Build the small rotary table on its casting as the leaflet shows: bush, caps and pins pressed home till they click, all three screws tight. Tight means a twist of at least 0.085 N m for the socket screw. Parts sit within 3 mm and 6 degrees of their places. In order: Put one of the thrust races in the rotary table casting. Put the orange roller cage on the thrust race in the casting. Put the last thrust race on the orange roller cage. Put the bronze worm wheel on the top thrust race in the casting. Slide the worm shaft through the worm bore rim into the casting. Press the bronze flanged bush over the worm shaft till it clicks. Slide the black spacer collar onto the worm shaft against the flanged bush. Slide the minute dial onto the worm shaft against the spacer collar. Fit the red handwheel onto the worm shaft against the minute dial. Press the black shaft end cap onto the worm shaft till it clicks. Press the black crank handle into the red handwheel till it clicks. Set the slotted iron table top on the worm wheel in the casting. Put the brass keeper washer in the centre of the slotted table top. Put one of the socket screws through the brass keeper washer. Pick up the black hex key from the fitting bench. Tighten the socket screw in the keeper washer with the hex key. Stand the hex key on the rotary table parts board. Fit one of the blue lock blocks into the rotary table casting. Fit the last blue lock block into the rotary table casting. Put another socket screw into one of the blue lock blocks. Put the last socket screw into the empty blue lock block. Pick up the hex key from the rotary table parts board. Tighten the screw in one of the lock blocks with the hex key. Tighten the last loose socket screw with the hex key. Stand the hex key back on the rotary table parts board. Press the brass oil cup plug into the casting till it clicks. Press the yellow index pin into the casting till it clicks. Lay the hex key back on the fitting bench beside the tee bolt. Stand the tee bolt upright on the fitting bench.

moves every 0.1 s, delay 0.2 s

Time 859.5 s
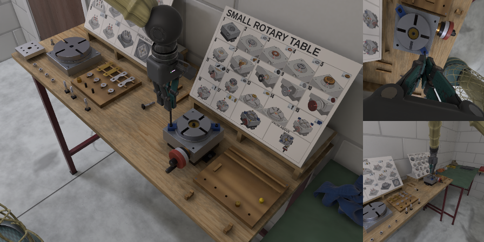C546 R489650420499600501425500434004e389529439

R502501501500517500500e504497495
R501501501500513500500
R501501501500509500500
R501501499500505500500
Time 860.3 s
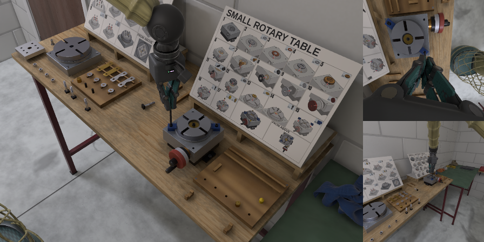C546 R490650421500600500408500461004e389531440

R500501500500507500500e501502501
R501501501500512500500
R502501501500516500500e503500499
R502501501500517501500e506496494
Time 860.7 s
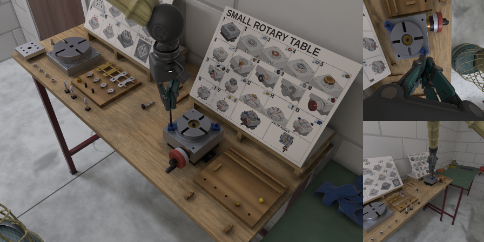C546 R490650421500600500405500468004e388532441

R502501500500517500500
R502501500501518500500e501505504
R502501501500517500500
R501501499500514500500e502503502
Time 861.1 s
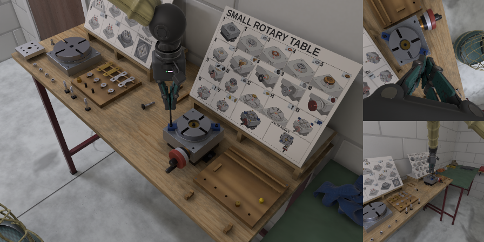C546 R491650421500600500400500493004e389532441

R501501500500510500500e503498497
hold
hold
hold
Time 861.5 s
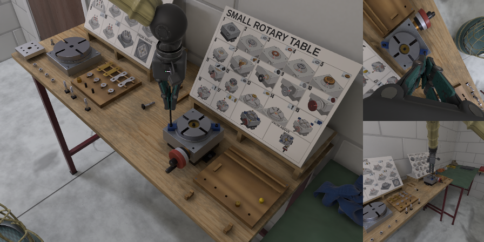C546 R492650421500600500401500512004e390533442

R500501499500504500500
R501501499500508500500
R501502499500512500500e501505503
R502502499500516500500e503501499
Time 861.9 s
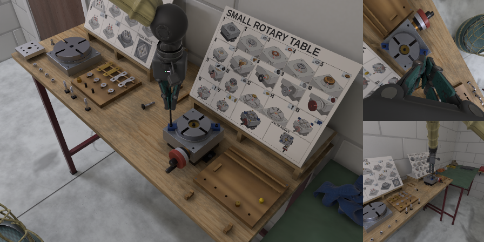C546 R492650421500600500401500516004e390533442

R502502498500518500500e505497495
R501502499500518500500
R501502499500518500500e501506504
R502502498500518501500
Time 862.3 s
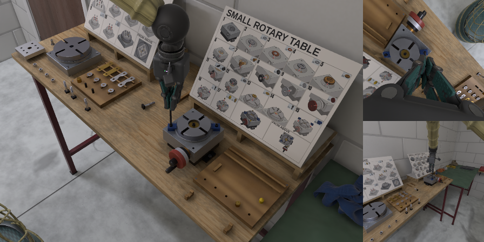C546 R493650421500600500407500537004e391533441

R502502498500515501500
R500501499500511500500
R499501500500506500500
R500501499
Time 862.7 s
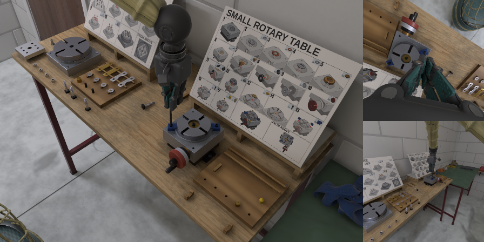C546 R494650420500600500418500557004e391535443

R499501500
hold
hold
hold
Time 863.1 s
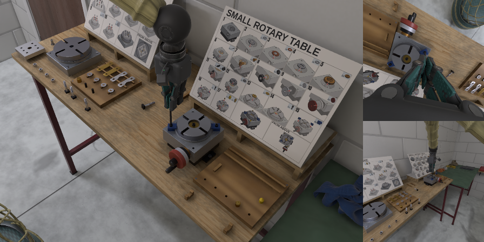C546 R494650420500600500419500559004e390536444

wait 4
R499501500500499501500
R499500500500497501500
R498498501500495500500
R498496501500494500500
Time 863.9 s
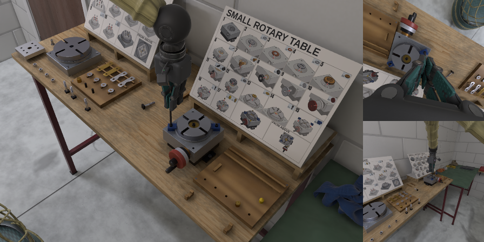C546 R494651420500600500418500558004e390536444

R499495501500495500500
R500493500
R501492499501498501500
R502488497500495501500e501490492
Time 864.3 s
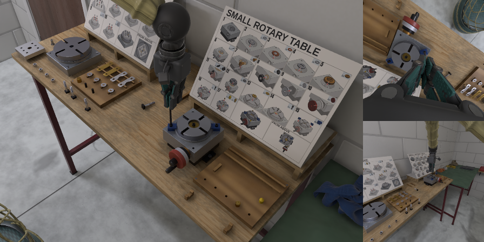C546 R494649421500600500414500552004e390535443

R504485494500492500500
R507487487500488499500
R513492480500485500500
R518496475500484500500
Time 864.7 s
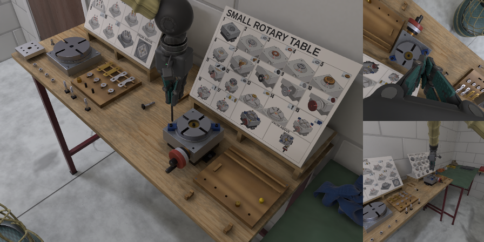C546 R495644418500600500410500544004e390531440

R520499472500484500500e524491476
R519500471500484500500
R518499472500484500500
R518499472500484499500
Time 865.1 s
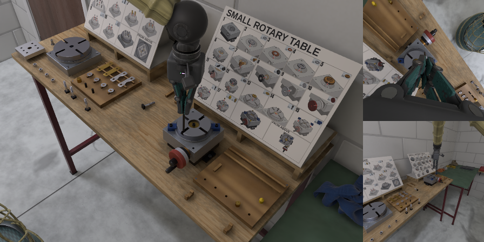C546 R503643407499600500402499521004e399527431

R519501472500485499500e523493474
R519505471500486500500
R518510473500487500500
R515516478500489499500
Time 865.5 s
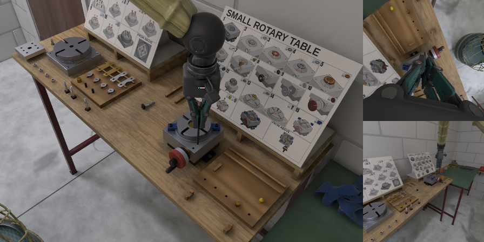C546 R511643395499600500400499497004e409525421

R513519482500492499500e521505483
R511522484500493500500
R510523485500494500500
R508523488500495499500e517509489
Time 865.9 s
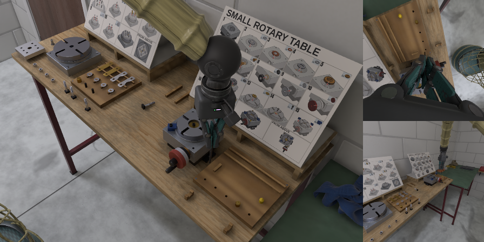C546 R518651385499600500402499482004e420526412

R506521491500496499500
R503517494
R501515499
R499514501e506506499
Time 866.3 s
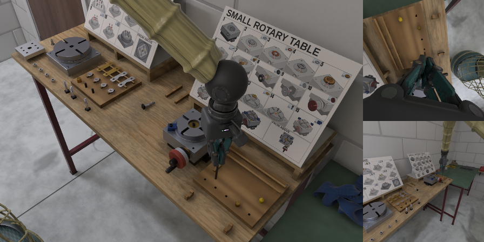C546 R522661380499600500403499475004e428531407

R499513501
R499509500
R499505500
hold
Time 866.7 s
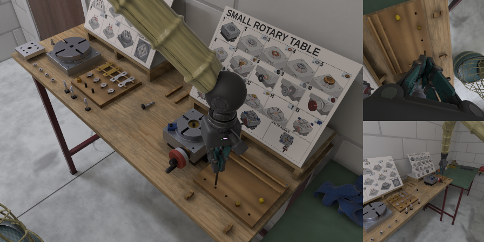C546 R522667380500600500403500475004e431534406

hold
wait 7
R500500499
R500501499
R500502499
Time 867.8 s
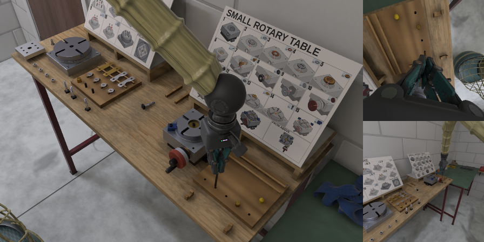C546 R522668380500600500403500475004e432534406

R500502500
R499502500
R499502500
hold
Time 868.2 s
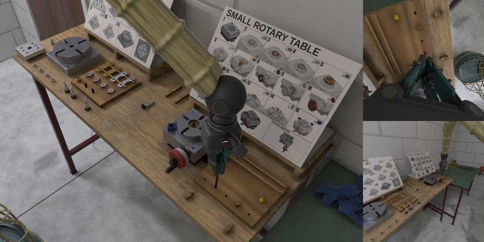C546 R522669380500600500403500475004e432535406

R500501500
R500501500
R499502500
hold
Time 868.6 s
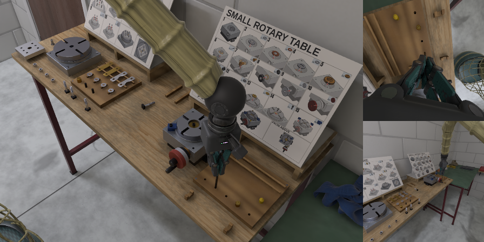C546 R522669380500600500403500475004e433535406

R499501501
R499501500
R499501500
hold
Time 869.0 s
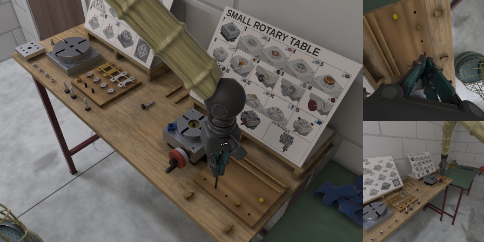C546 R522670380500600500403500475004e433536406

hold
hold
R499500501499499500500
hold
R499499500500500500500
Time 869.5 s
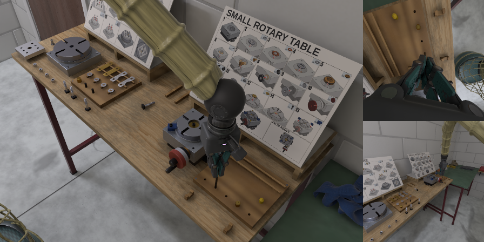C546 R522671380500600500403500475004e433536406

hold
hold
R500500500
hold
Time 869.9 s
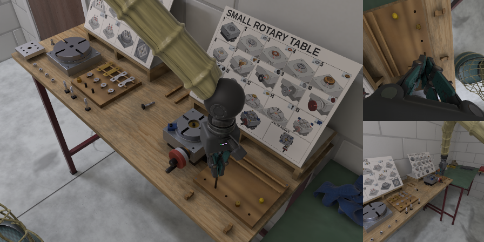C546 R522671380500600500403500474004e433536407

R500502500e502500498
R499503500
R500502501499500500500
R499501503497500499500
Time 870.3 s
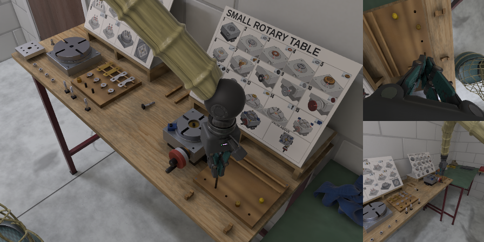C546 R522671380500600500403500474004e433536406

R499501504496500499500
R499501502496500499500
R499500501497500499500
R499501502497500499500
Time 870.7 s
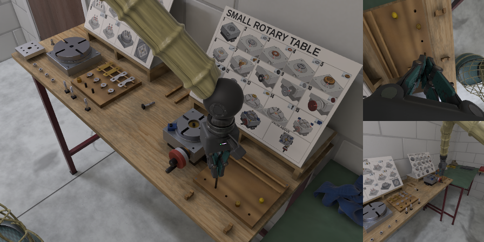C546 R522672381500600497403500474004e433538410

hold
R499500502498500499500
hold
hold
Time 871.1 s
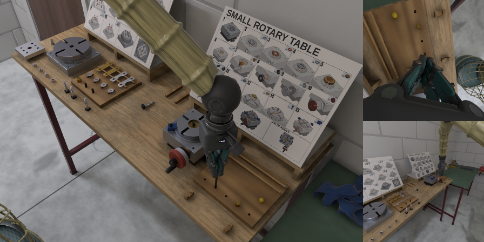C546 R521673381501600493403499474004e431540414

hold
hold
R500499500500500500514
R500499500500500500512
hold
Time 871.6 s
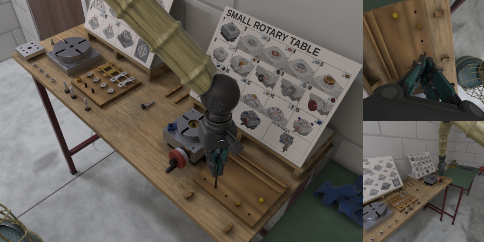C546 R521673382502600492403500474004e430540415

hold
hold
hold
R499496500
R499492500
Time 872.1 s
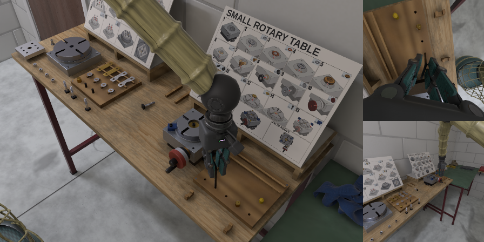C546 R522673382502600492403500474018e431540415

R499485501
R501481500501500500508e495490496
R507483493502500501500
R514489484503500501500
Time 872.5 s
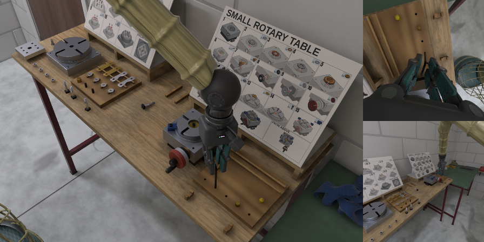C546 R521668382502600492403500474018e429539415

R519497479504500501500e519498471
R520502478505500501500
R516508480504500501500
R512514485
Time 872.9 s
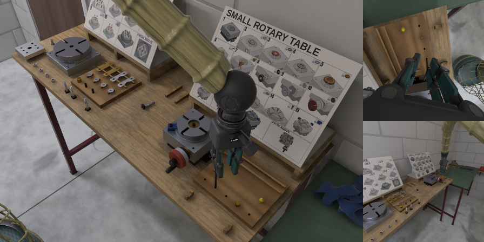C546 R528665375501600497403500474026e433536407

R509518491501500500500
R506521493
R504521493e511512492
R503519494
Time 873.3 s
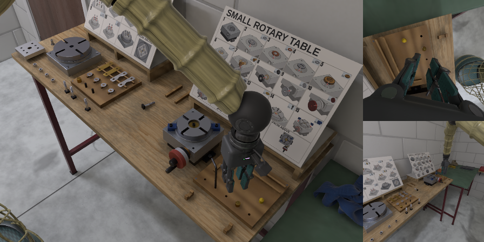C546 R533672369499600500403499474026e441541399

R503513497
R501508498
R500503501
R499500501
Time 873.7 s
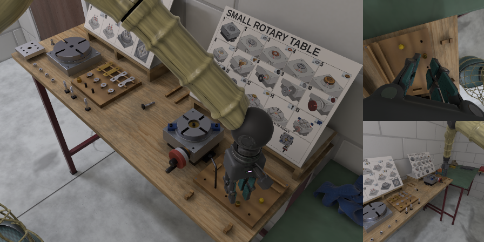C546 R535679367499600500403499474026e446546396

hold
hold
hold
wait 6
R500501501500500500494
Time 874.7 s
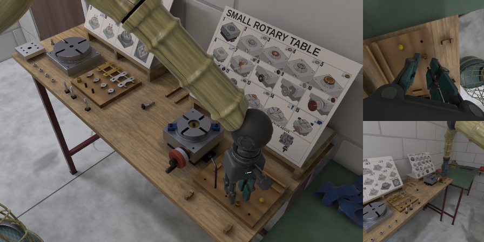C546 R535680367500600500403500474026e446547397

R500503501
R499506500
R499508500
R499510501e504504498
R500510501
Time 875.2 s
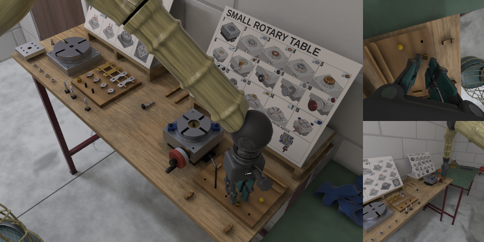C546 R535681367499600500403500474020e447548397

R500507500
R499504500
hold
hold
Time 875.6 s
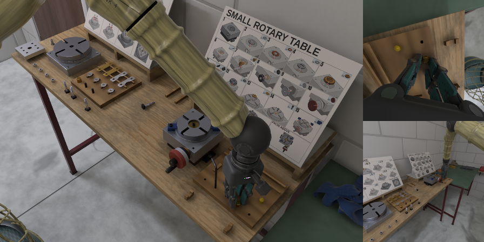C546 R535686367499600500403499474020e448550396

hold
hold
R500500500500500500480
hold
R499499500
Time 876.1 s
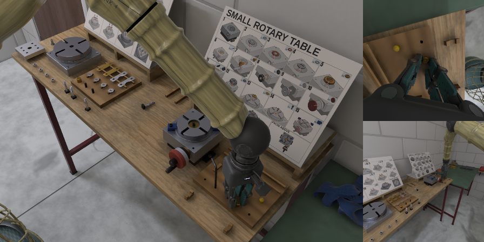C546 R535686367500600500403500474020e448550396

hold
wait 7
R499498501
R499497501
R500494500
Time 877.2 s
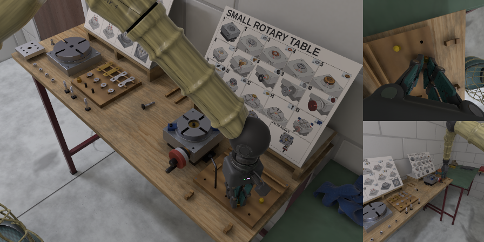C546 R535686367499600500403500474012e449550396

R499492500
R499490500
R500489501
R501484503e494492501
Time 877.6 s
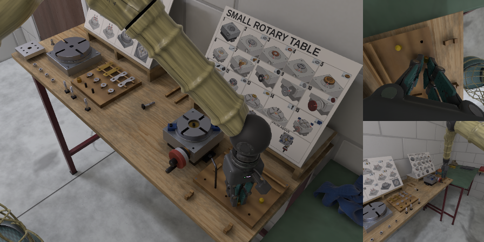C546 R535684367499600500403500474012e448549396

R502478505
R502472506500501500500
R503469507e490487504
R502469509
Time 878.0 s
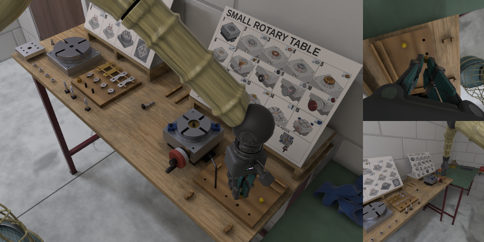C546 R536676368500600500403500474012e445546397

R501471513499501500500
R496477524e485491514
R492483533500501500500
R489488538
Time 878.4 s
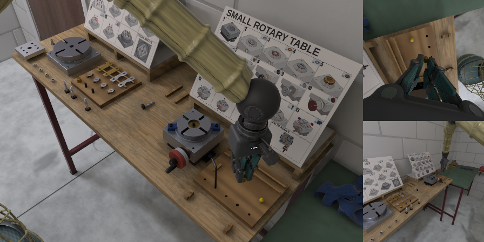C546 R537663373500600500403500476012e440540400

R488491540
R487494542e482498523
R487495541500501500500
R486495540
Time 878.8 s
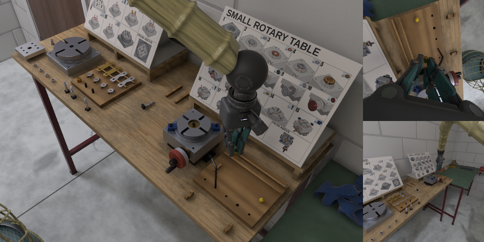C546 R532659390500600500403500477012e432538410

R485496538e483498519
R483498535
R482500532500501501500
R482501530
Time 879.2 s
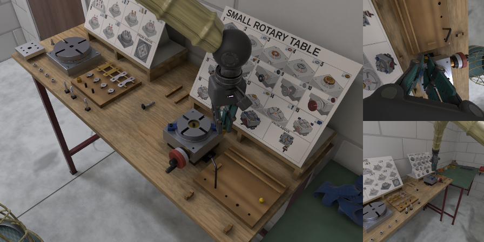C546 R526657407500600500403500477012e424537419

R483502530500501500500e484499514
R483501530
R482500530501501500500
R482500530
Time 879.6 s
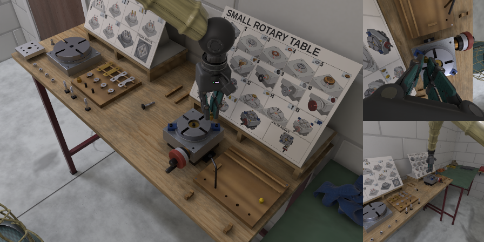C546 R518658421500600499402500479012e417537427

R482502530500501500500
R484504528e485503513
R486506524500501501500
R491509515
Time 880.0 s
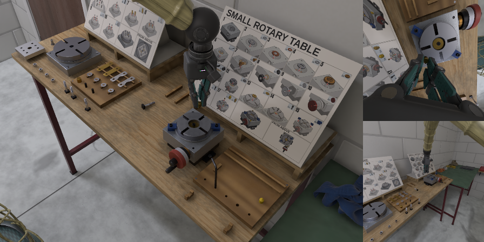C546 R511658434500600500402500480012e408538434

R495513507
R498514502
R500512500
R500509499
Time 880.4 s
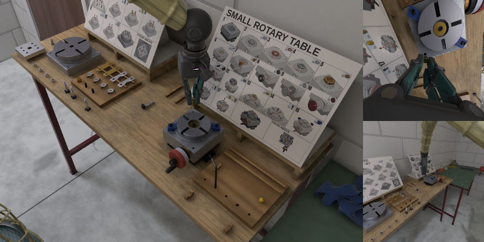C546 R507663439499600500402499481012e406541438

R499506500500500499500
hold
R499500500
R500499498
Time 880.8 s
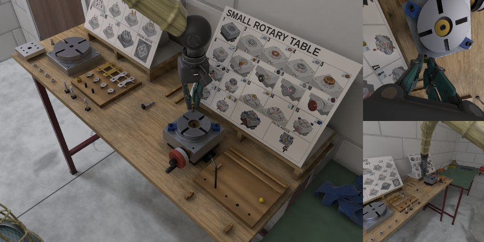C546 R507667439500600500402500481012e407543439

hold
hold
hold
hold
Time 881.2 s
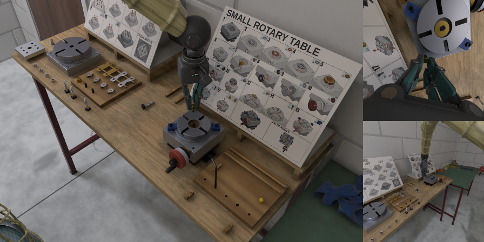C546 R507667439500600500402500481012e407543439

hold
R500500500
R500500501
R500501501
R499501501e503498498
R500502500
R500503500
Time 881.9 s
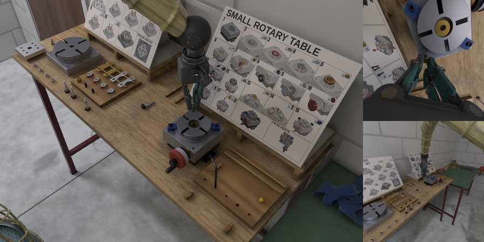C546 R507667439500600500402500481012e407543439

hold
hold
R500499500
hold
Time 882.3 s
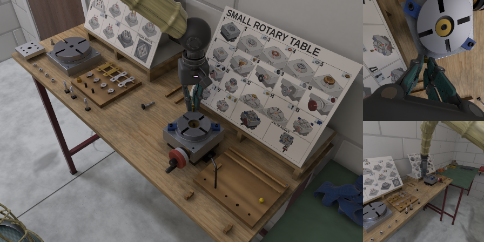C546 R507668439500600500402500481012e408543438

hold
hold
R499500500
R499501500
hold
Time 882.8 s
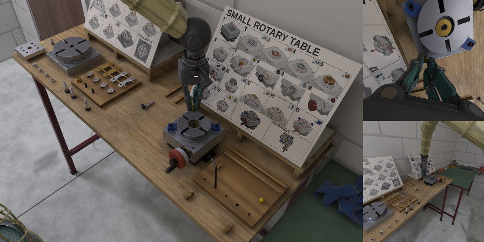C546 R507668439500600500402500481012e408543438

R500502500
hold
R499501500
R499501500
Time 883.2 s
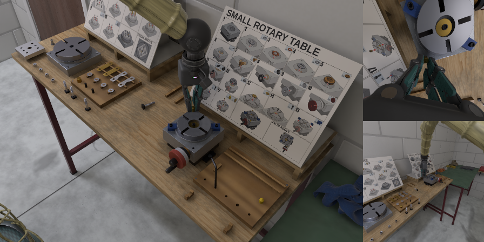C546 R507669439500600500402500481012e408543438

hold
R500502501
hold
R499502501
hold
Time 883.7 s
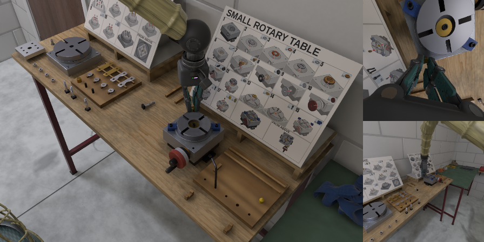C546 R507670439500600500402500481012e408544439

hold
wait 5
R500501501
R500502501
R500502500
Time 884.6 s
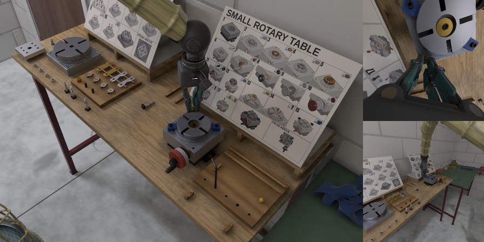C546 R507670439500600500402500481012e408544439

R499503500
R500503501
R500503501
R500504500
